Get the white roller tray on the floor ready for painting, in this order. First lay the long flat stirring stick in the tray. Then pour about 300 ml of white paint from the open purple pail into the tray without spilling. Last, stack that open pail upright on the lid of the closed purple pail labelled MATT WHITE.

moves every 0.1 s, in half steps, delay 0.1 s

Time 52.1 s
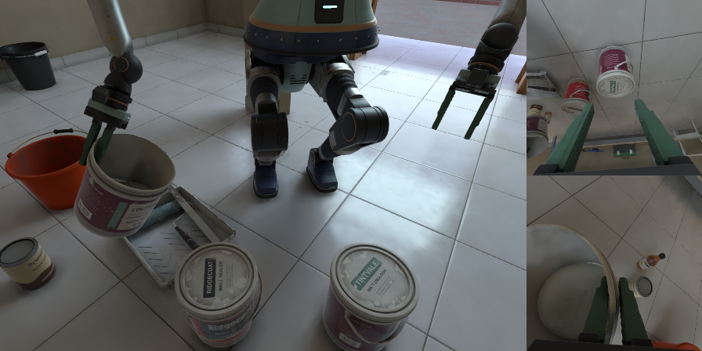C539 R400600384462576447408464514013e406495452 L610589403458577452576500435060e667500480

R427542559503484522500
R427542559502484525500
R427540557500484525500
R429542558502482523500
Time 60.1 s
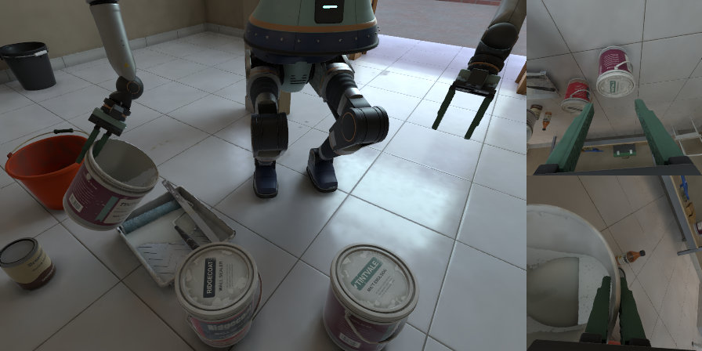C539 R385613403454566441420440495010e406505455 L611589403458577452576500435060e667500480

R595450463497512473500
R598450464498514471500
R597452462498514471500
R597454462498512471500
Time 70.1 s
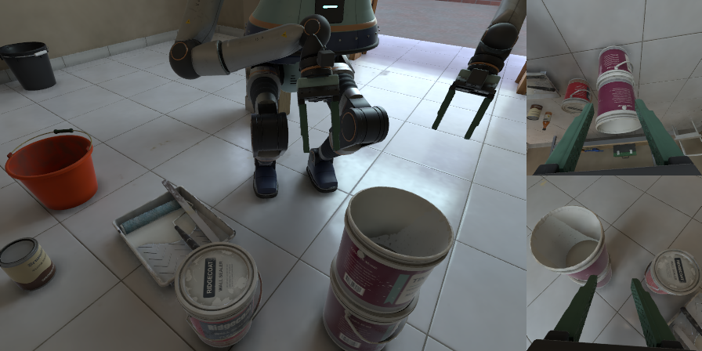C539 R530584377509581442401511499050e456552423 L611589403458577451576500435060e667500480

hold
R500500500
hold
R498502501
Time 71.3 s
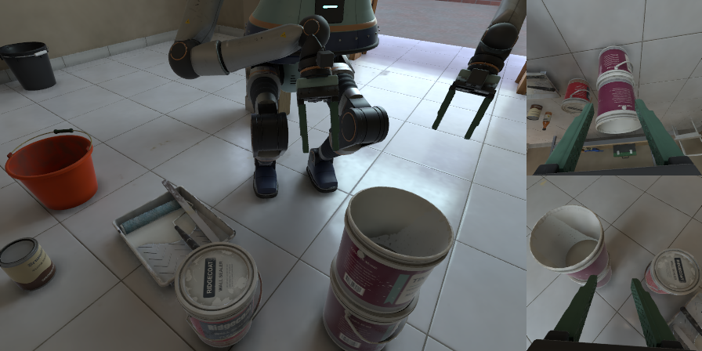C539 R530584377509581443401511499050e456552423 L611589403458577451576500435060e667500480

hold
hold
hold
hold
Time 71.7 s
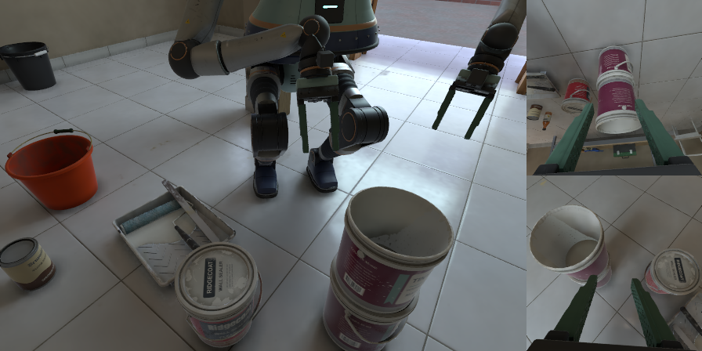C539 R530584377509581443401511499050e456552423 L611589403458577451576500435060e667500480

hold
hold
hold
hold
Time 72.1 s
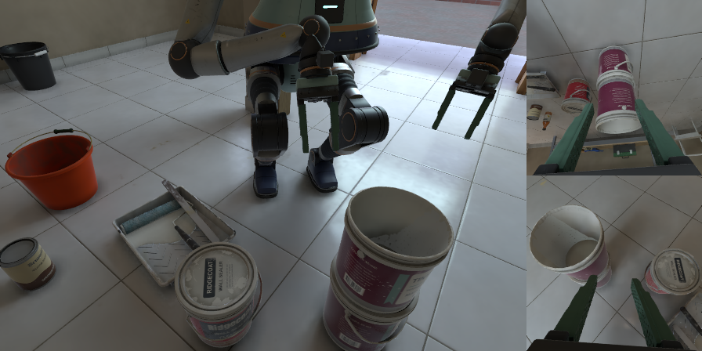C539 R530584377509581443401511499050e456552423 L611589403458577451576500435060e667500480

done
